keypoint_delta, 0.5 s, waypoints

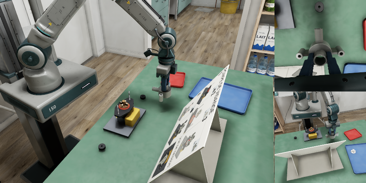R 101 563 814, 0 100 0, 42 0 91, 28. Camera 674, -3 59 81, 100 4 0

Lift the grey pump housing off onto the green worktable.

R503559500513500526490500475
